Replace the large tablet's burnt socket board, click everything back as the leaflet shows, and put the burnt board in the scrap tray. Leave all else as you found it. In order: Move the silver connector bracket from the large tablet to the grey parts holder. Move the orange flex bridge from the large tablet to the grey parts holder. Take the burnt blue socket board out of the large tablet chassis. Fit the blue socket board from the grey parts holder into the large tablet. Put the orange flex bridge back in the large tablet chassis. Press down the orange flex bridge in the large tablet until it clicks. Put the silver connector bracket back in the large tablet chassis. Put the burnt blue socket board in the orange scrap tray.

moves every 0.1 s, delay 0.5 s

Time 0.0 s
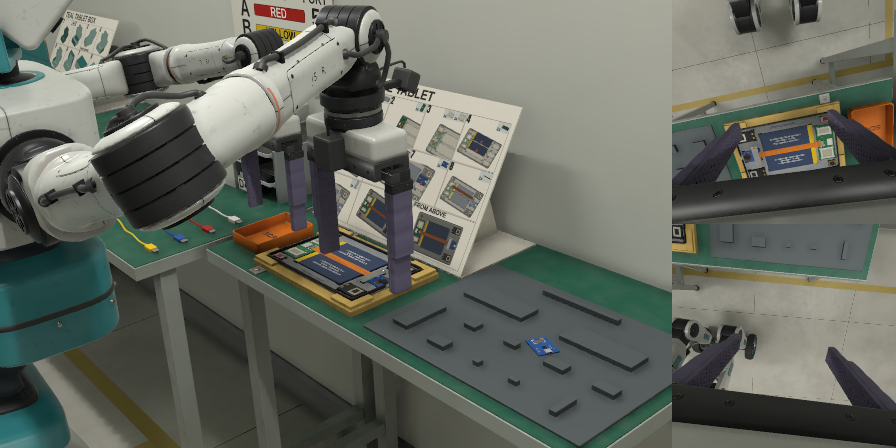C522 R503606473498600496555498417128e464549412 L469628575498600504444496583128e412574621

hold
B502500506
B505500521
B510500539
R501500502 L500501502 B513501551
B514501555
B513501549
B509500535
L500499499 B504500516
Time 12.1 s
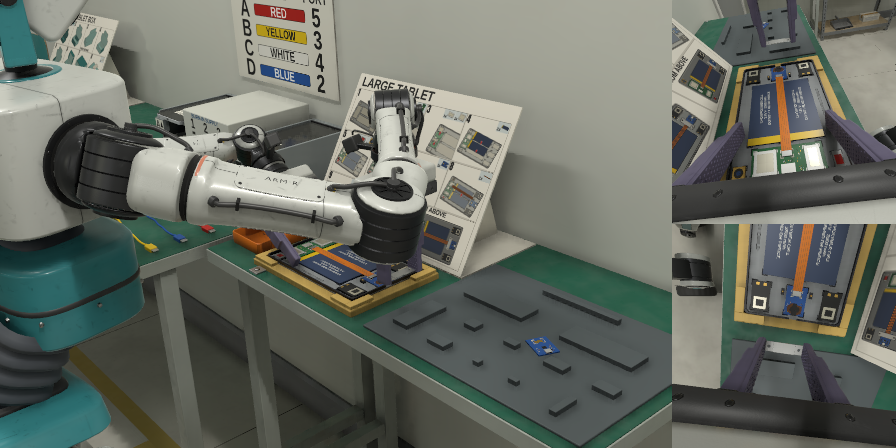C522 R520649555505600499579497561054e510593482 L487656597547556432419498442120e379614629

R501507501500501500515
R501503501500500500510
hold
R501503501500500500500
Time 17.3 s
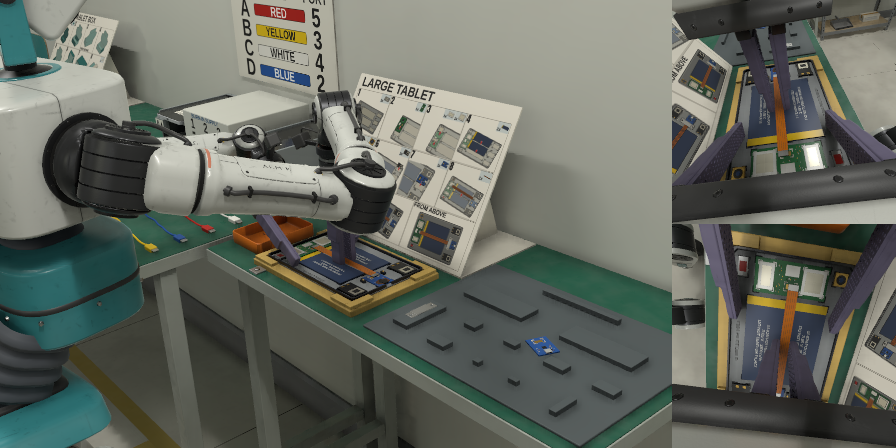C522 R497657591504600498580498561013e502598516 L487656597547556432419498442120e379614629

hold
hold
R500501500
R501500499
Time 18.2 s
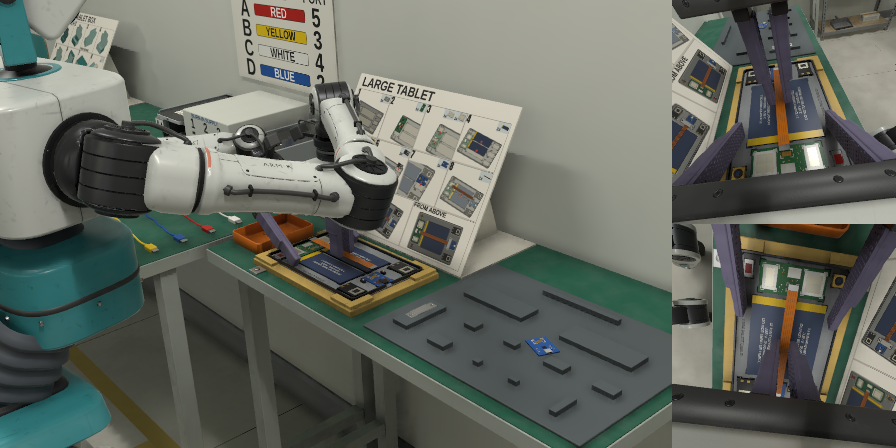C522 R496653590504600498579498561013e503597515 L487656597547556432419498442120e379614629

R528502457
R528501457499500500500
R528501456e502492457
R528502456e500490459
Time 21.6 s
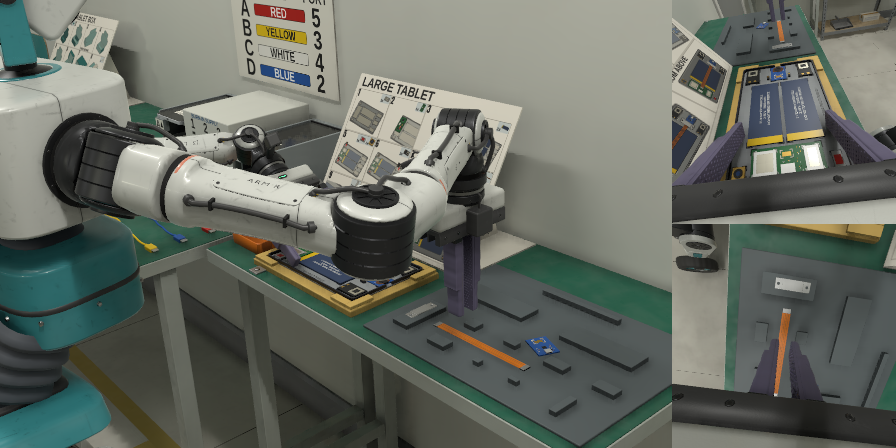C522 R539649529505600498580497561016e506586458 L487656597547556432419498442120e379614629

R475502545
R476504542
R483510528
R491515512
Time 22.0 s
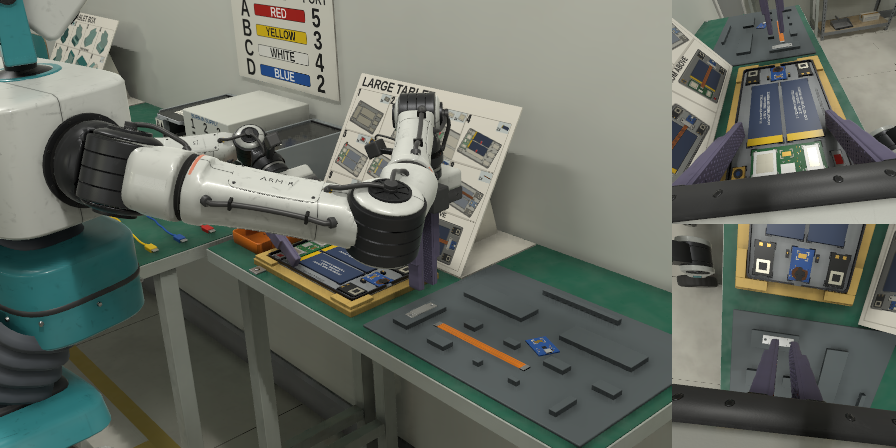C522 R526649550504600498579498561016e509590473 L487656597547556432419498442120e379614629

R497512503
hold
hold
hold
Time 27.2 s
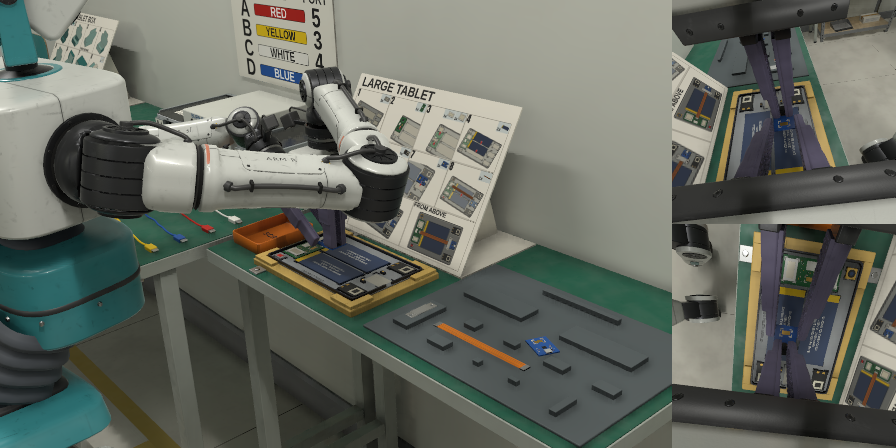C522 R494645583504600498579498561008e507592509 L487645586547558433419498441031e378611631

hold
hold
hold
hold
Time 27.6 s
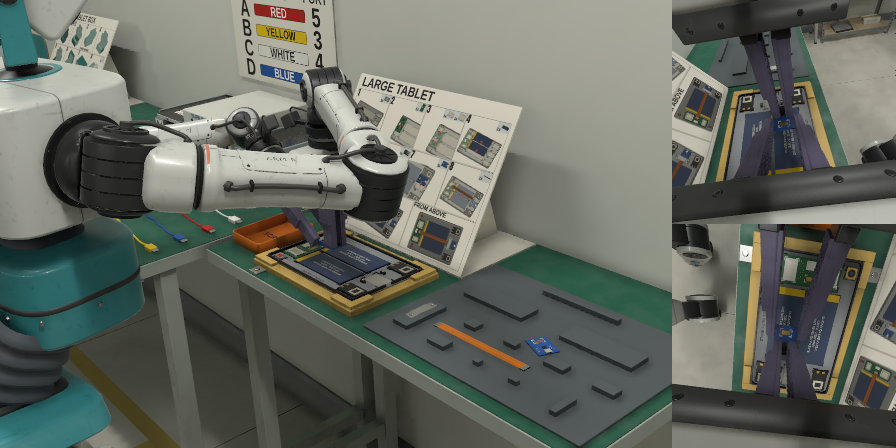C522 R494645583504600498579498561008e507592510 L487645586547558433419498441031e378611631

hold
R499500499
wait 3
R500497501
R501494500
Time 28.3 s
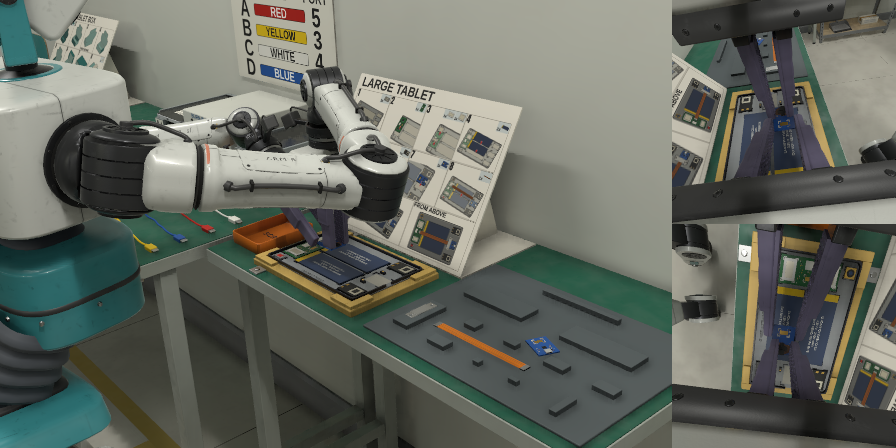C522 R494645583504600498579498561016e507591510 L487645585547558433419498442031e378611631

R507494492
R515496482 L499500502
R524498475500502500500 L495501510501500500500
R532500470500504500500 L489502520501500501500
R536504467500505500500 L483502529501500501500
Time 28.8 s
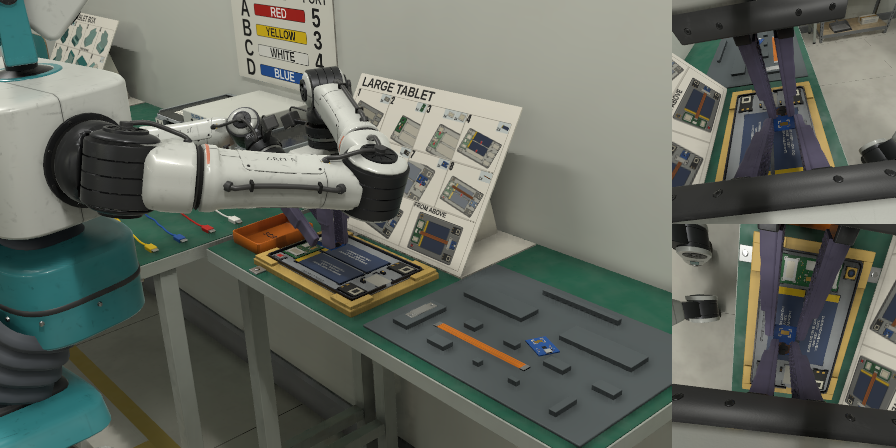C522 R494645583504600498579498561016e507591510 L487645585547558433419498442031e378611631

R538506466500506500500 L479502535502500501500
R537506464500507500500 L478502537502500502500
R535506463500508500500 L479502536502500502500
R535506463500508500500e498495468 L479502537503500502500
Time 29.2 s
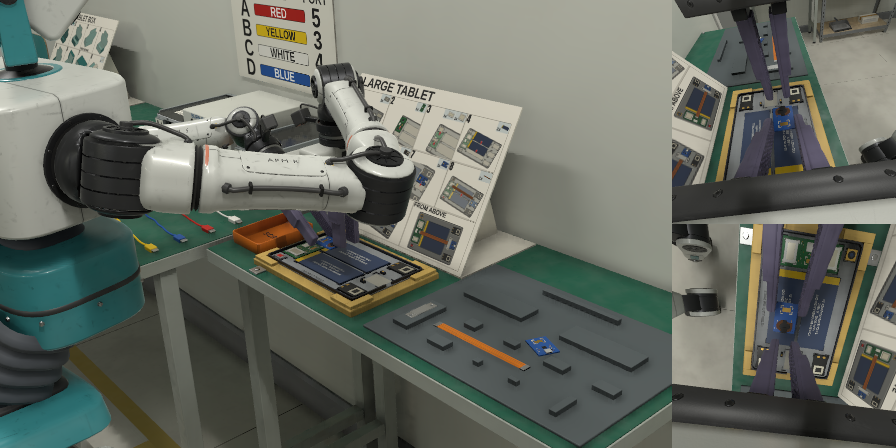C522 R500643576504600498580498560016e509590502 L486645587547558433419498442031e377611631

R536505463499507500500e497494471 L477502539503500502500
R537505463499507500500e496494473 L476502540502500502500
R537505464500507499500 L477503539502500502500
R538505465500507499500 L483502531
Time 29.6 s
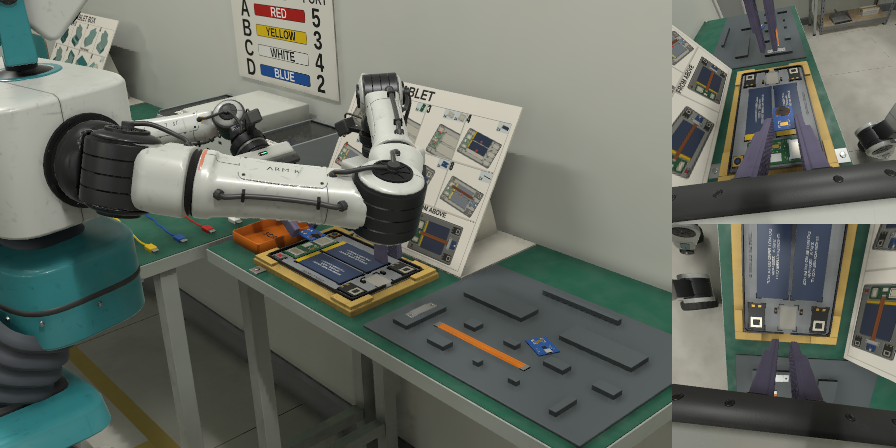C522 R517645562504600498585498552016e511590486 L477646601546560435419498441031e369609636

R538505465500507500500 L489501522501500501500
R538506465500507500500 L495501512
R538505465499507499500
R536504467499507499500
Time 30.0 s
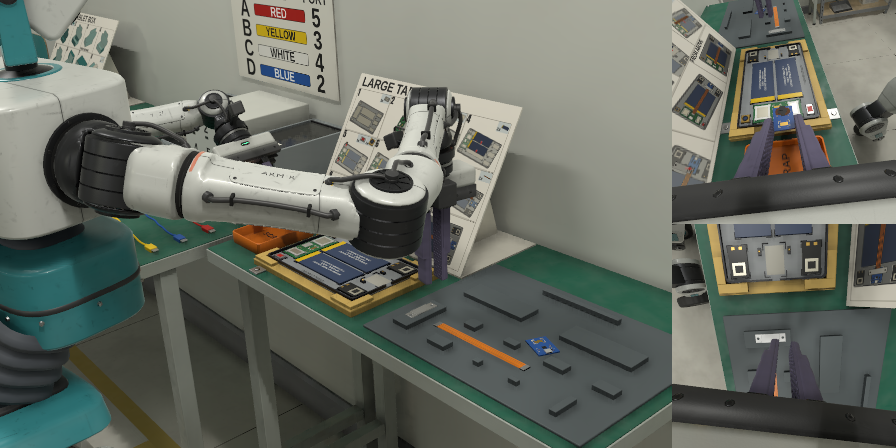C522 R534647545503600497591498542016e510588473 L466647618544564437419498441031e362606639

R533505471500507499500
R523509480
R512513489500502499500
R505509496
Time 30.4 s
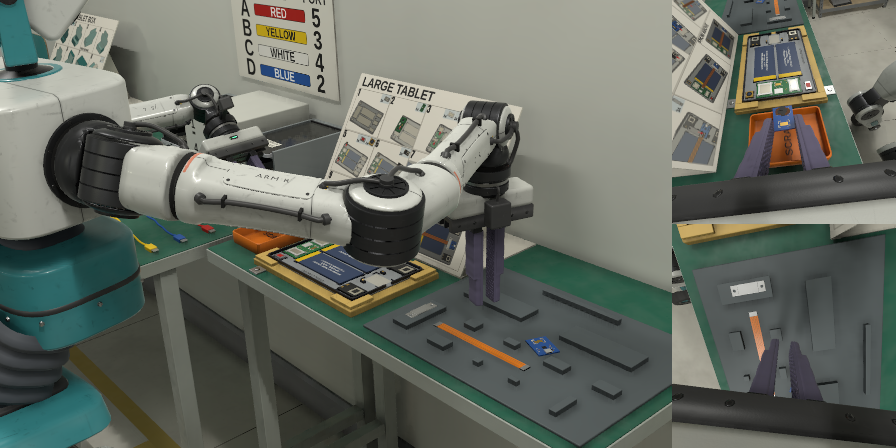C522 R551650530502600497595499532016e508587466 L461647628543566438419498441031e359604640

hold
hold
R499500500499500500500
hold
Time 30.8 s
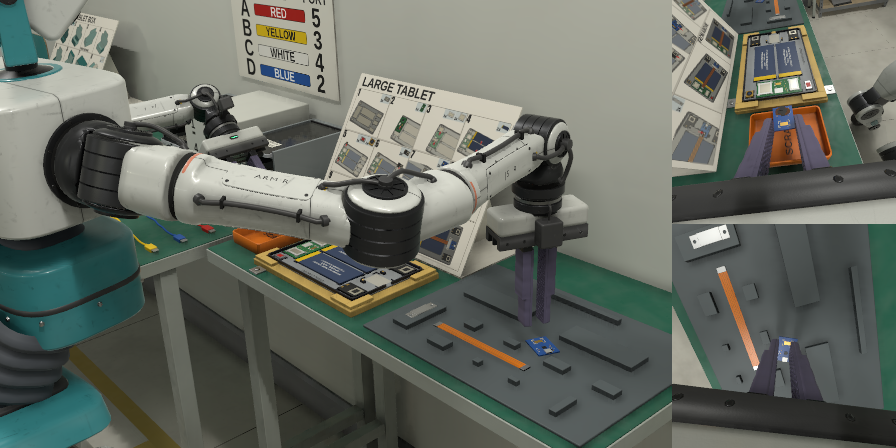C522 R565652518502600497597498524016e508587466 L461647628543566438419498441031e360604640

R501502497
R503506491
R504509489
R502509493
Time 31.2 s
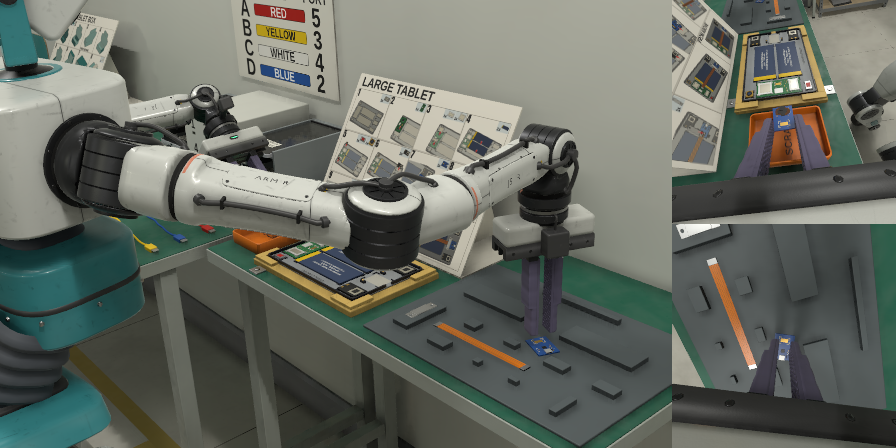C522 R566655517503600497597498523016e508587466 L461647628543566438419498441031e360604640

R501508497
R500506498
R499505499
R499503500
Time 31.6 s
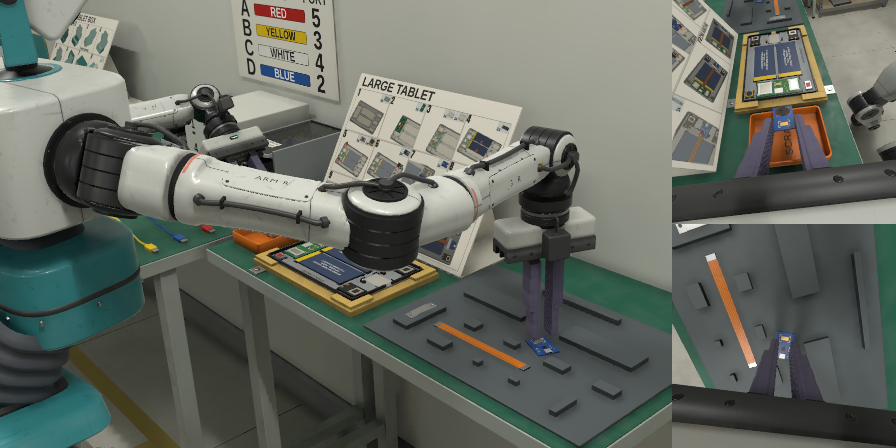C522 R567656515503600496597498523016e508588466 L461647628543566438419498441031e360604640

hold
hold
R499502500500499500491
hold
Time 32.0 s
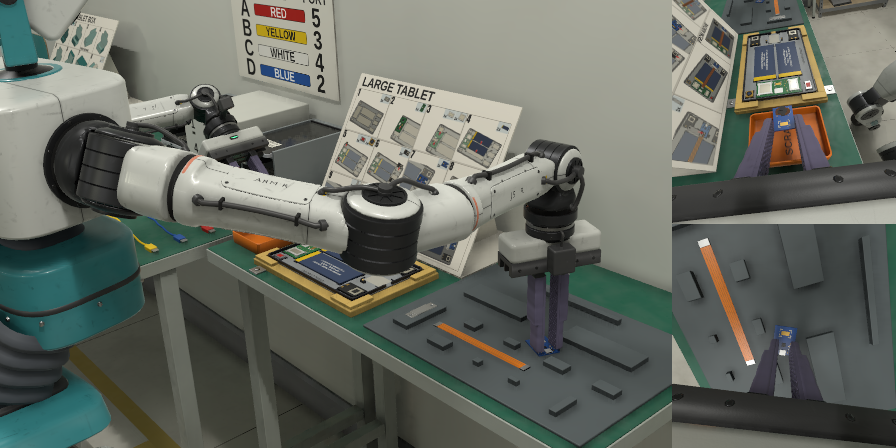C522 R568659513503600496597498523016e508588465 L461647628543566438419498441031e360604640

hold
hold
hold
hold
hold
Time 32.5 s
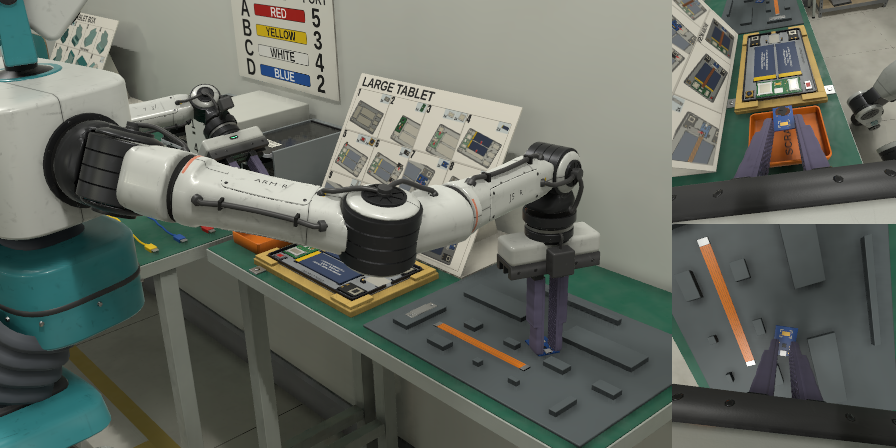C522 R567660513503600496597498523016e508589464 L461647628543566438419498441031e360604640

hold
R500497500 L500500500
R500491501
R500481502e501491499
R496476505
R486480516500497500500
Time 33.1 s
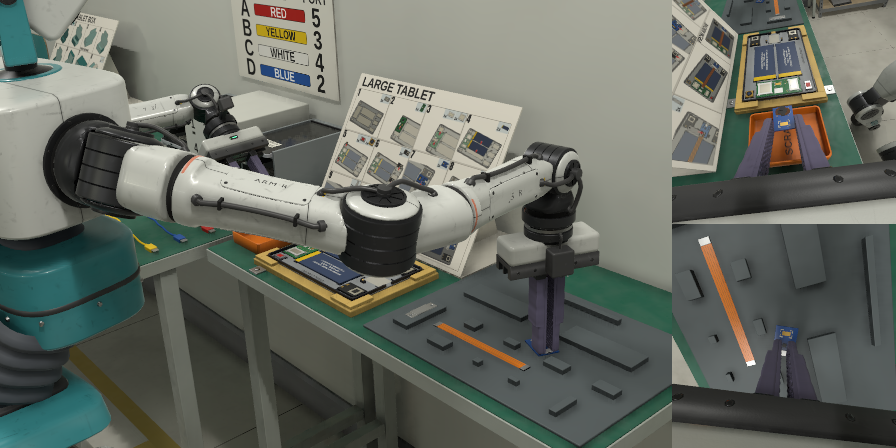C522 R567660513503600496597497523008e507589464 L461647628543566438419498441031e360604640

R475487528500494500500
R467493534500492500500
R463497534500492501500
R463500535500492501500
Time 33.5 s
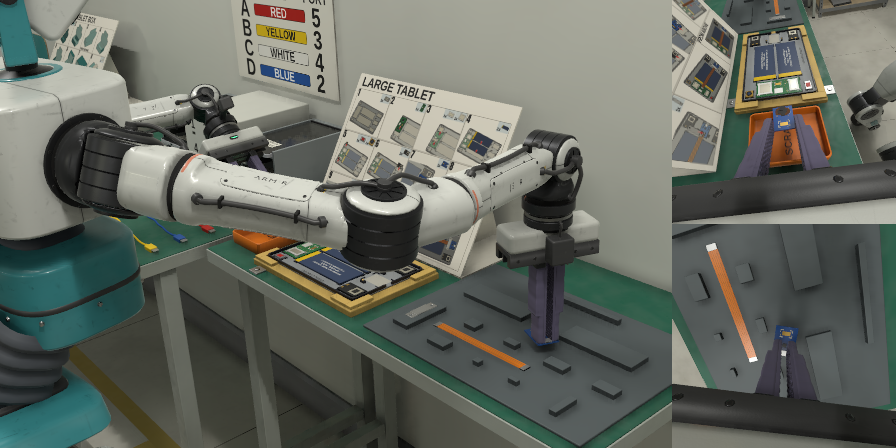C522 R567654514503600496597498523008e508587464 L461647628543566438419498441031e359604640

R464500537500492501500
R465500538500492501500e504504517
R467499538501492501500e505502520
R467499539501492501500
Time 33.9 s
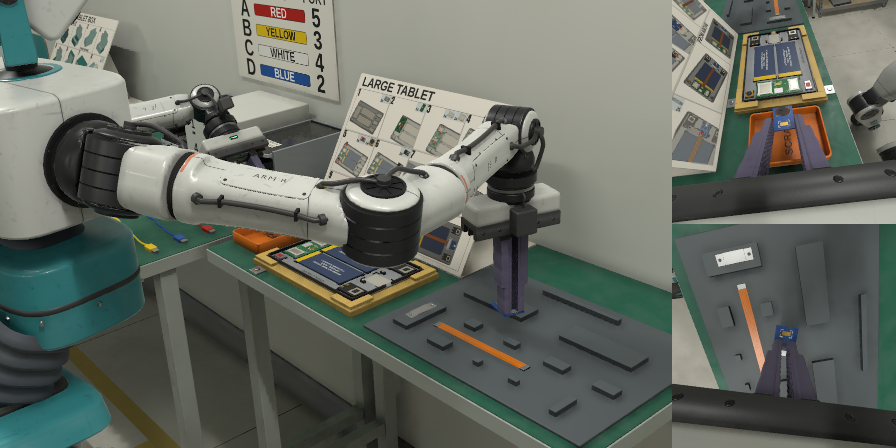C522 R555649526504600497595497533008e508586464 L461647628543566438419498441031e359604640

R466499539500492500500
R466500538500492500500
R467502536500492501500
R469503534500493501500
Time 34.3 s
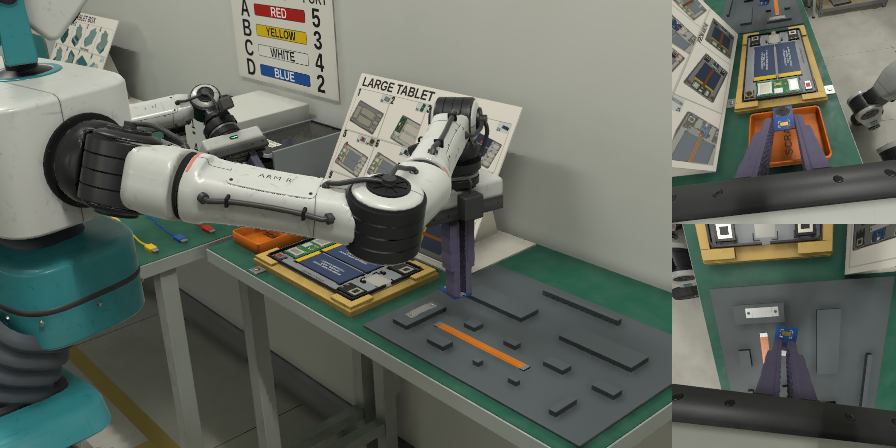C522 R538649541504600497590498544008e509588470 L461647628543566438419498441031e359604640

R472503530500494500500
R482509520501496500500
R493514510
R499511503
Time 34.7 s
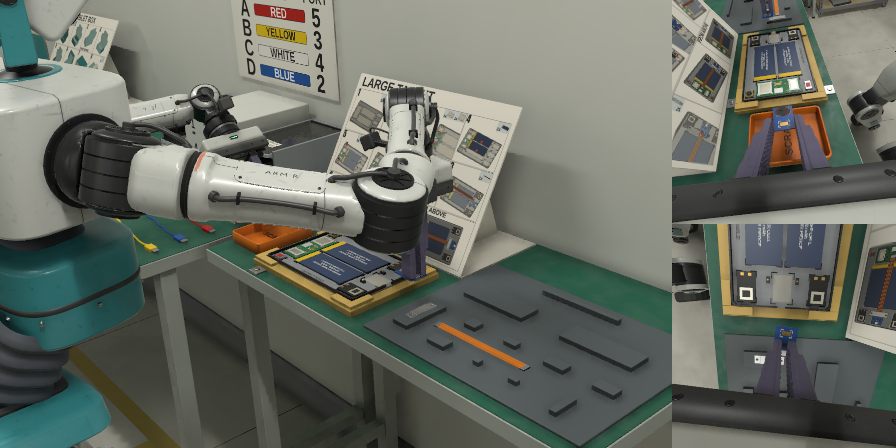C522 R523649558504600498584498554008e510590482 L461647628543566438419498441031e359605640

R499504501
hold
hold
R499503501500499500500
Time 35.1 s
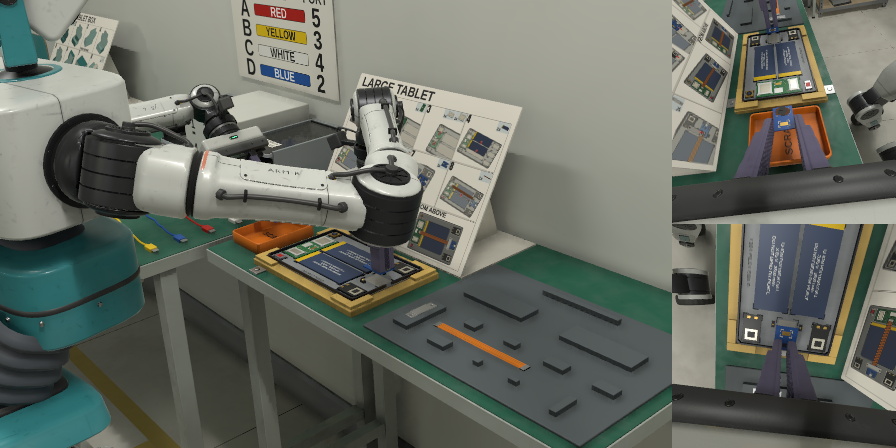C522 R513652569504600498580498561008e510593493 L461647628543566438419498441031e359604640

R498506501
R498507501
R499505501
R500505502
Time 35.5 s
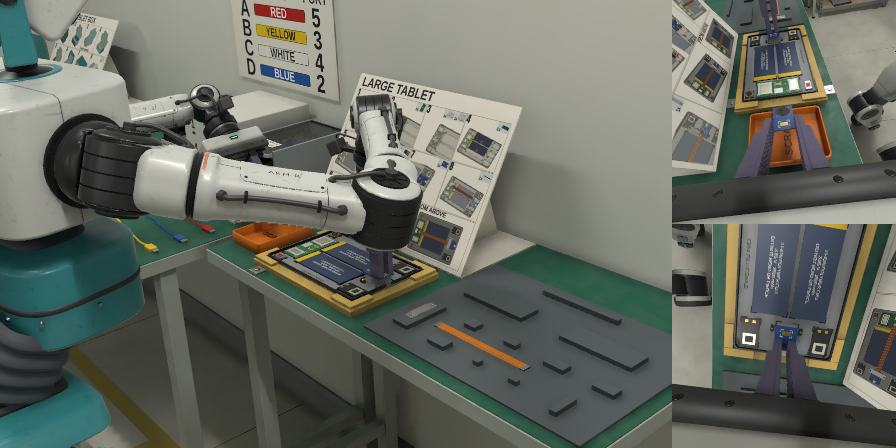C522 R512654569504600498580498561008e509594493 L461647628543566438419498441031e359605640

R500505501
R499505500
R499506500
hold
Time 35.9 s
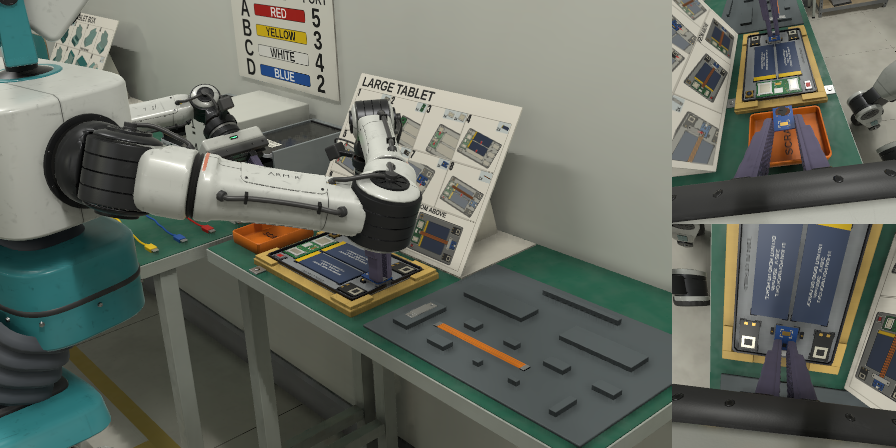C522 R512656570504600498579498561008e509595494 L461647628543566438419498441031e359605640

hold
R498503500
R499501500500500501508
hold
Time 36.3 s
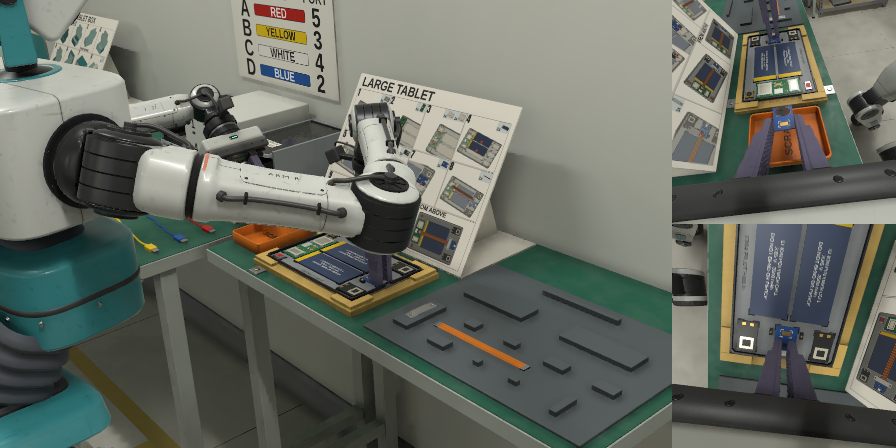C522 R512657570505600498579497561008e509596494 L461647628543566438419498441031e359604640

hold
R499500501500500500500
hold
hold
hold
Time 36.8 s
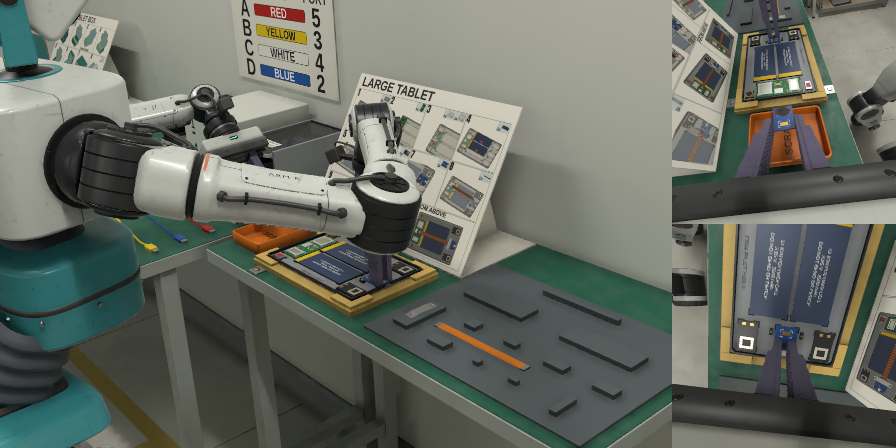C522 R512657570504600498579498561008e509596494 L461647628543566438419498441031e359605640

hold
R501490498e502492498
R503480494500500500506
R511479481
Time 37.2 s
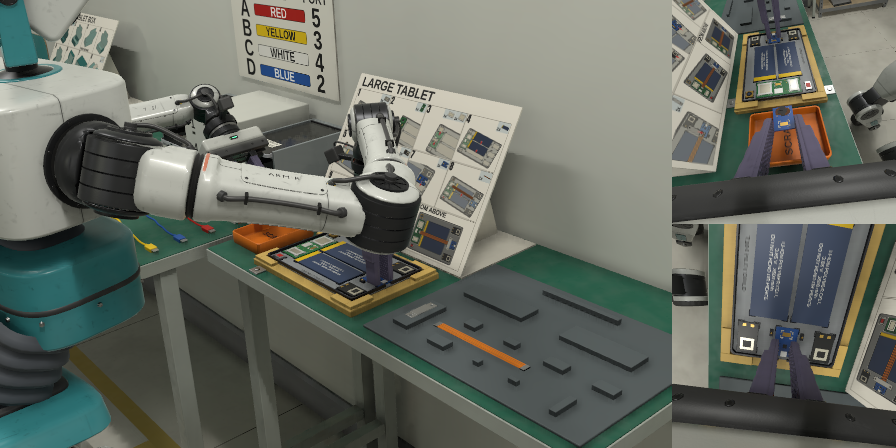C522 R511657570504600498579498561016e509596494 L461647628543566438419498441031e359605640

R519485468
R524493460
R525499458
R526500458
R527499458
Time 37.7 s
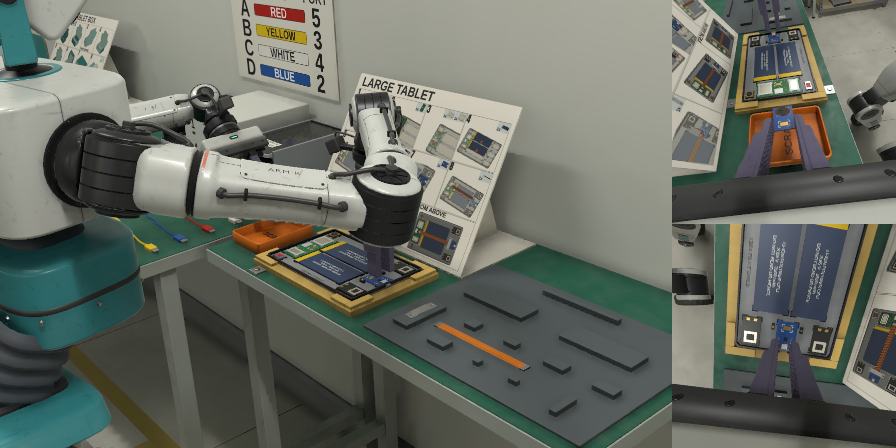C522 R512652568504600498579498561016e510593493 L461647628543566438419498441031e359604640

R528500459
R527501460
R525502460500501500500
R523504460
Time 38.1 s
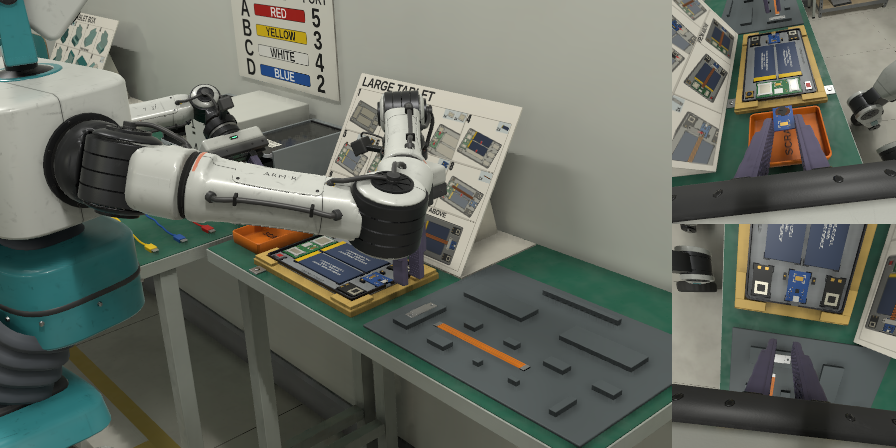C522 R524649551504600498579497561022e510590478 L461647628543566438419498441031e359604640

R519509466
R514515475
R508517487
R504515494
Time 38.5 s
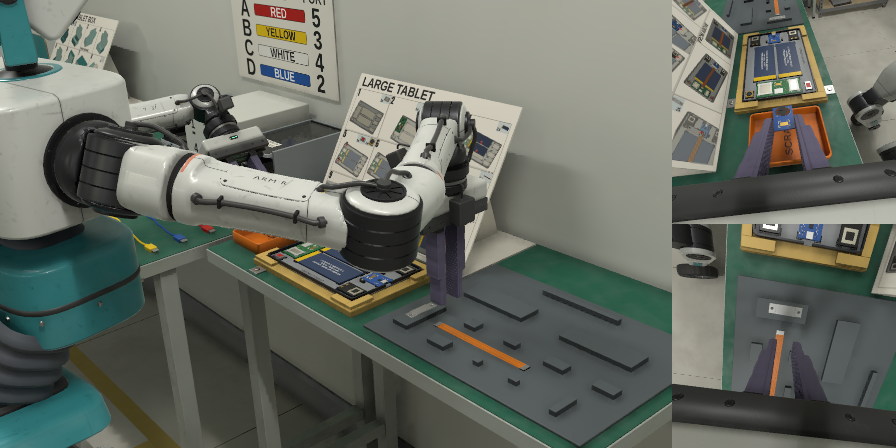C522 R536649533504600498579498561022e508587464 L461647628543566438419498441031e359604640

R501509498
hold
hold
hold
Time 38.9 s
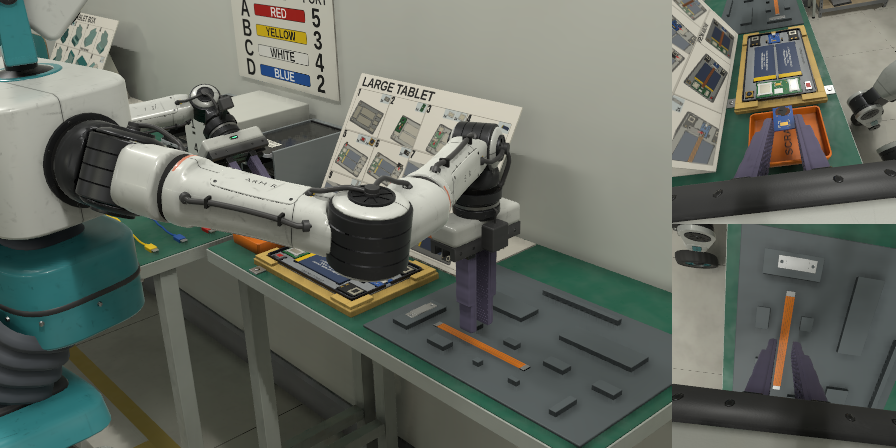C522 R544654520504600498580498560022e504585455 L461647628543566438419498441031e359604640

hold
R500503500
R500507500
R499508500
R499506501
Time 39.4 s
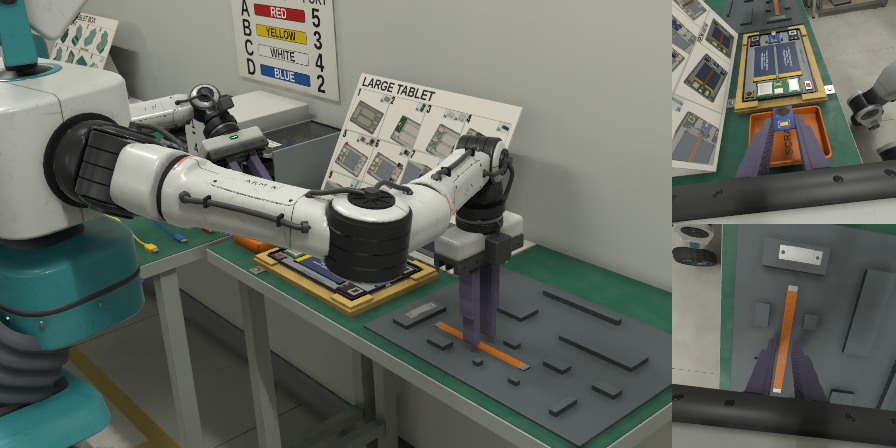C522 R545657520504600498580498561022e504586454 L461647628543566438419498441031e359604640

R500504501
R500503500
hold
R500501500500500500488
hold
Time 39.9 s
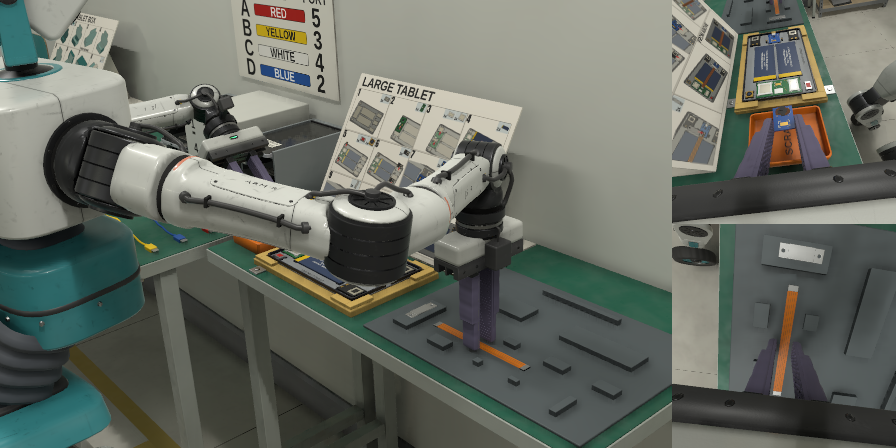C522 R545659520504600498580498560022e504586454 L461647628543566438419498441031e359604640

hold
hold
hold
hold
R500501499500500500497
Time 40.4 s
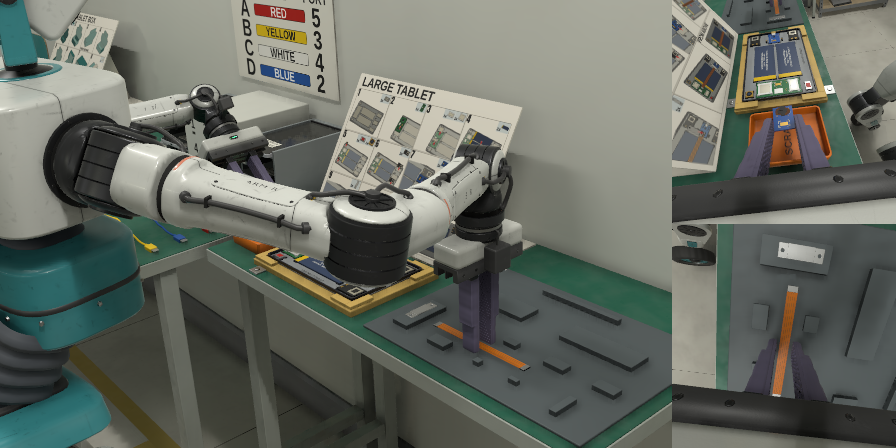C522 R545660520504600498580498561022e504586454 L461647628543566438419498441031e359604640

R500501499500500500497
R500501499500500500497
R500501500500500500497
R500501500500500500497
R500500500500500500497
R500496500500500500506
R500491500
R500483502e502492501
R498478506
R489480518
R480485530
